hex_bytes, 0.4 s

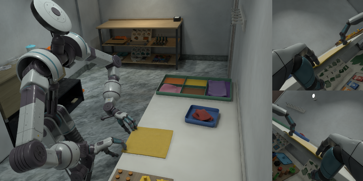R -178 1031 1213, 70 71 13, 69 -71 13, 55, tips 21 20 153, 30 94 154, 6 95 154. L -113 1031 1427, 52 70 -49, -51 71 48, 56, tips 21 -19 154, 30 -94 154, 6 -96 155. Base. Camera 1024, -3 45 89, 100 7 0

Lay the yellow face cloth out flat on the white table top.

80186379D80080080088F8008008008008148077FD81C80780079E7A28008008008B08008008007FB7D78018017EC7F8800800800
